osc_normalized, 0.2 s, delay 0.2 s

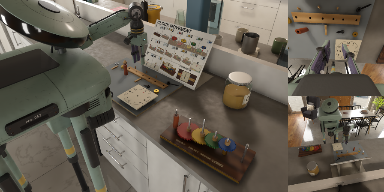R 584 150 176, 0 -1 -100, 8 -100 1, 35. Base. Camera -65 -660 719, 51 62 -60, 75 -66 -5

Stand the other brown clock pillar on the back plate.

[0.018, 0.312, -0.079, 0.000, 0.000, 0.000, 0.41, 0.000, 0.000, 0.000]
